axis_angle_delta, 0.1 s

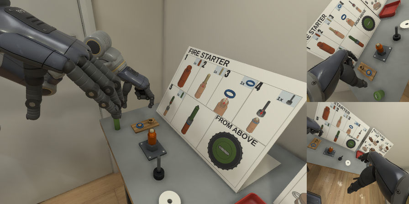R 424 -52 283, 0 0 -100, 100 0 0, 96, tips 15 -12 123, 21 106 124, 4 106 125, -13 107 122, -28 104 102. L 544 223 103, 0 0 -100, -97 26 0, 53, tips 15 2 125, 15 -88 122, 6 -44 75, -10 -40 66, -21 -39 59. Camera 498 -287 421, 16 84 -51, 98 -20 -1

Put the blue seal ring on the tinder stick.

right position: 0.0 0.0 0.0; rotation: 0.83 -0.54 0.14 0.1
left position: 0.0 0.1 -1.0; rotation: -0.27 0.78 0.56 0.1; gripper: 4.0; thumb: 0.0 -0.9 -0.6; index: 0.1 1.1 -1.5; middle: 0.0 0.0 0.0; ring: 0.0 0.0 0.0; little: 0.0 0.0 0.0
